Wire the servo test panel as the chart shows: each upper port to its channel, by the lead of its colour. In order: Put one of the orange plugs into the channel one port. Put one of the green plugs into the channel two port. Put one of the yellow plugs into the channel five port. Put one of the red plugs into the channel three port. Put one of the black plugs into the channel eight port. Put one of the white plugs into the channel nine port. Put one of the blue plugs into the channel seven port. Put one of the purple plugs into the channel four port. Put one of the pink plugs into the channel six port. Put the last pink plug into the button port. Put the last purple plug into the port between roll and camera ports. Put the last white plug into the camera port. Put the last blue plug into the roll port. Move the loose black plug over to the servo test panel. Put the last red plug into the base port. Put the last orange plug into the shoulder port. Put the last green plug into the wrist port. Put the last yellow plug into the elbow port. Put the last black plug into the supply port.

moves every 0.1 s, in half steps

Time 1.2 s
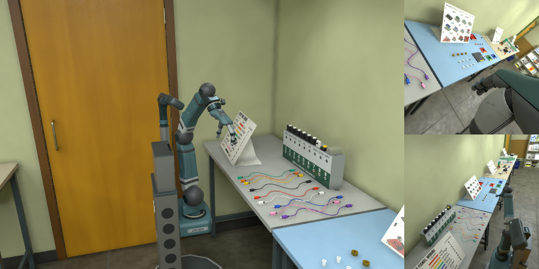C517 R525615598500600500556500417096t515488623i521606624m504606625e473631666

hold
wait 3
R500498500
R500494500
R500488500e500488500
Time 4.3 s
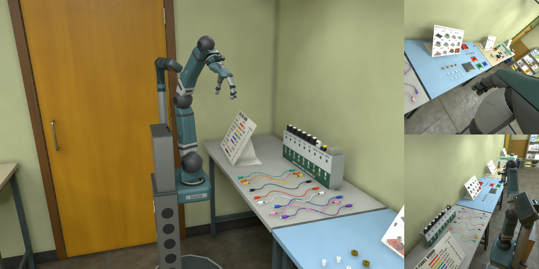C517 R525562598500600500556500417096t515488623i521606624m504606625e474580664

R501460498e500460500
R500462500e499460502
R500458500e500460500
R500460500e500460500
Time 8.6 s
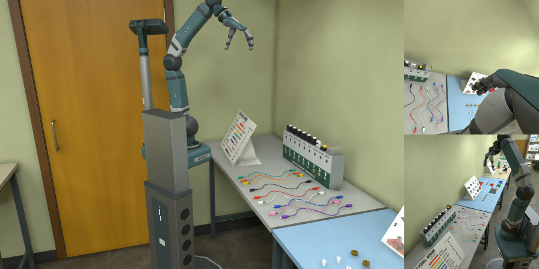C517 R544516638500600501593500462096t515488623i521606624m504606625e463533666

B500500581
B500500579
B500500577
B500500573
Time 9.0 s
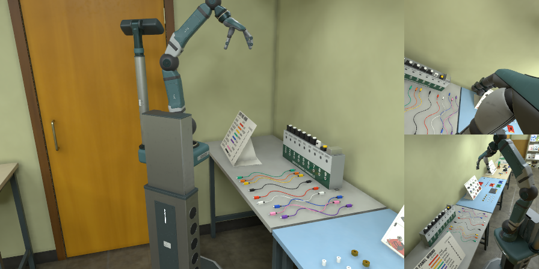C517 R544516656500600501599500485096t515488623i521606624m504606625e459533664

B500500569
B500500563
B500500557
B500500550
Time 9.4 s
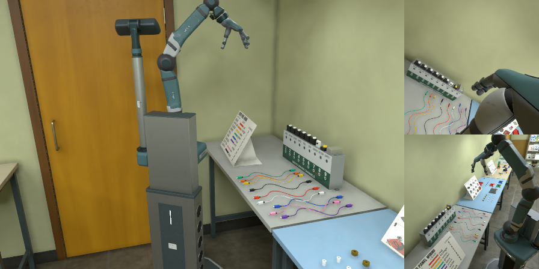C517 R541516671500600501600500505096t515488623i521606624m504606625e456533662

B500500542
B500500535
B500500527
B500500518
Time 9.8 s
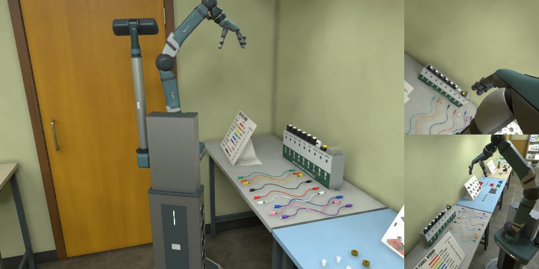C517 R538516679500600501599500516096t515488623i521606624m504606625e454533660

B500500509
R500500498 B502500503
B510500500
R502500502 B520500499
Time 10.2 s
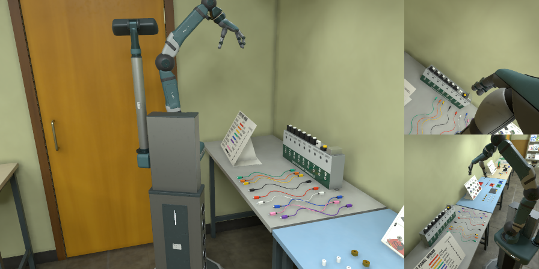C517 R538516680500600501598500518096t515488623i521606624m504606625e455533662

B530500500
B540500500
B548500500
B555500500
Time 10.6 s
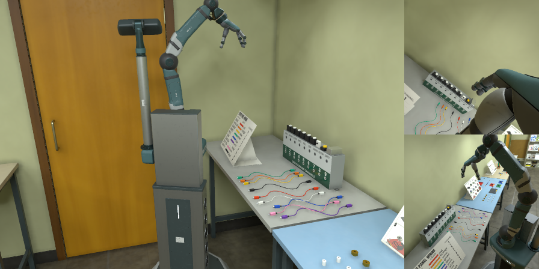C517 R541516697500600501598500518096t515488623i521606624m504606625e458533678

B560500500
B565500500
B566500500
B566500500
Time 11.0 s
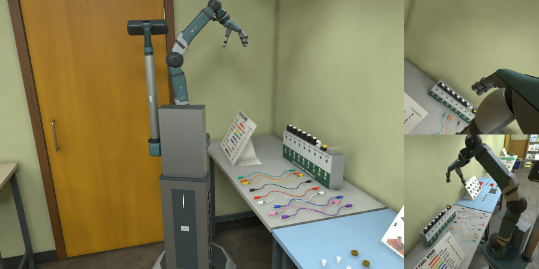C517 R547516725500600500598500518096t515488623i521606624m504606625e463533705

B565500500
B563500500
B557500500
B550500500
